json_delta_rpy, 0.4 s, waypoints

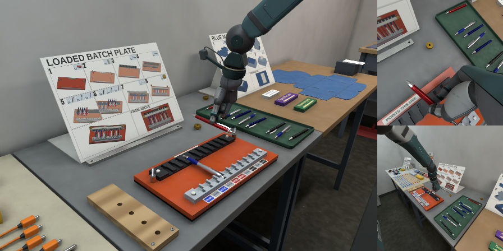R 270 -535 106, 61 4 -79, -77 -19 -61, 1, tips 16 33 125, 17 53 126, 7 43 68. Base. Camera 930 -78 460, -69 -58 -42, -66 75 5

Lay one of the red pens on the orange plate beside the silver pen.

{"arm": {"position": {"x": 69.6, "y": 51.0, "z": -19.0}, "rotation": {"roll": 6.4, "pitch": 2.7, "yaw": -12.3}, "grip": 0.00, "thumb": {"thumb_x": 0.3, "thumb_y": 6.7, "thumb_z": -1.6}, "index": {"index_x": 0.2, "index_y": -1.3, "index_z": -1.5}, "middle": {"middle_x": 0.0, "middle_y": 0.0, "middle_z": 0.3}}, "base": {"forward": -0.1, "left": 0.0, "turn_left": 0.0}}
